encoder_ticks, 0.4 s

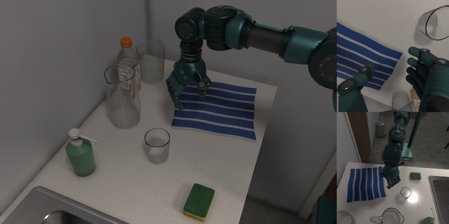R joints 9 30 71 1 79 -49, 633 -102 172, 0 0 -100, 77 63 -1, 64, tips 0 -45 145, 35 37 147, 12 37 147, -12 37 147, -35 37 147. Camera 393 620 818, 29 -67 -69, -92 -40 0
2153,2393,2852,2060,2950,1485,64,0,-45,145,35,37,147,12,37,147,-12,37,147,-35,37,147

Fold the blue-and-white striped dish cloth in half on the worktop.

2170,2437,2834,2034,2921,1690,58,0,-39,144,35,35,147,12,35,147,-12,35,147,-35,35,147
